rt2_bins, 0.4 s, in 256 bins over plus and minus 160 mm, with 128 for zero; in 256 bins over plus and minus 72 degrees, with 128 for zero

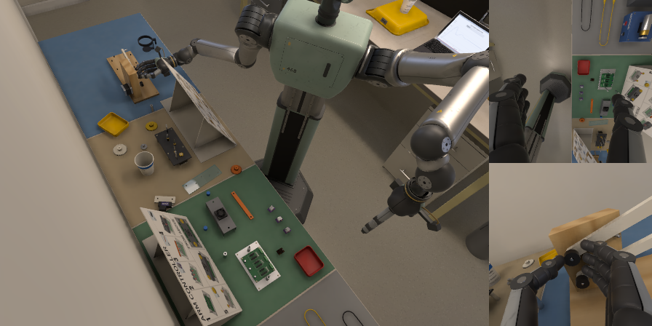R 102 -751 988, 82 -57 -8, -57 -78 -26, 26, tips 0 -17 143, 23 24 146, 0 26 147, -23 24 147. L 559 364 1327, 0 0 -100, 77 -63 0, 126, tips 0 76 145, 23 -74 147, 0 -74 147, -23 -74 147. Base. Camera 1077 73 2160, -52 -14 -84, -38 92 8

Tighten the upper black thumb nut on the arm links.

0 128 128 128 128 128 128 207 128 130 127 128 127 128 128 127 128 128 128 128 128 128 128 128 128 128 0 128 128 128 128 128 128 128 128 128 128 128 128 128 128 128
